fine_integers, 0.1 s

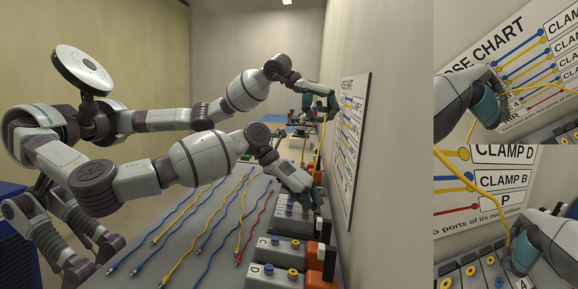R 1053 -121 85, 31 31 -90, 70 -71 -1, 0, tips 24 43 133, 27 70 135, 9 55 79. L 1089 93 308, 26 0 -97, -97 0 -26, 0, tips 23 -50 134, 28 -64 136, 9 -56 79. Base. Camera 1027 -892 433, -30 93 -22, 95 32 1
105313,-12086,8487,-26816,-11021,-6187,0,2393,4264,13314,2715,6992,13537,875,5539,7881,108885,9276,30815,-20777,20880,-2787,0,2341,-4999,13392,2785,-6433,13588,885,-5581,7851,0,0,0

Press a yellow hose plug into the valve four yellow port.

105316,-12067,8309,-26817,-11012,-6166,0,2661,5274,12907,2935,5942,12966,878,5464,7934,108913,9291,30783,-20783,20880,-2785,54,2441,-5667,12999,2932,-5687,13165,886,-5628,7893,-2,6,0
